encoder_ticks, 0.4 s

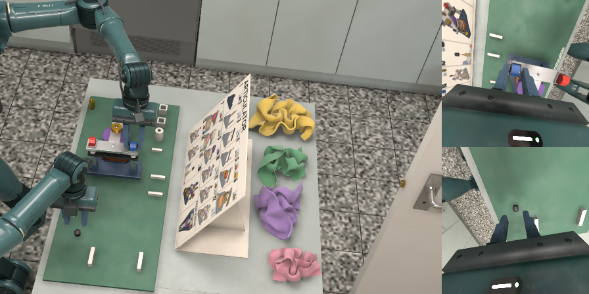R joints 82 56 -84 120 -94 92 -28, 391 -219 73, 0 0 -100, 100 1 0, 32. L joints 95 18 -89 80 -79 82 -27, 505 1 141, 0 -22 -97, -100 0 0, 27. Torso joints 382. Base. Camera 672 -1226 1543, 4 66 -75, 99 6 10
2982,2691,1095,3410,976,3094,1733,32,3134,2249,1033,2960,1146,2979,1737,27,382,0,0,2048

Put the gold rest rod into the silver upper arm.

2982,2691,1094,3410,976,3094,1733,32,3162,2269,1047,2977,1164,3008,1752,31,382,0,0,2048
